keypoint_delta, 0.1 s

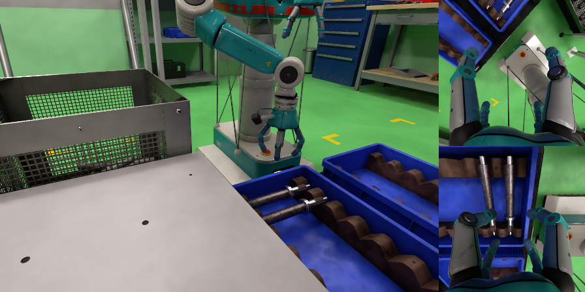R 171 325 630, -1 100 0, 32 0 95, 68, tips 0 -41 123, 41 0 123, 0 41 123, -41 0 123. L 262 35 855, 0 100 0, -90 0 -45, 126, tips 0 73 123, 73 0 123, 0 -73 123, -73 0 123. Camera 745, 0 45 89, 100 -1 0

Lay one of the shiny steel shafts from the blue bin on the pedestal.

R499526499499500497502499505t500500500i500500500m500500500r500500500 L500525500500500500500500500
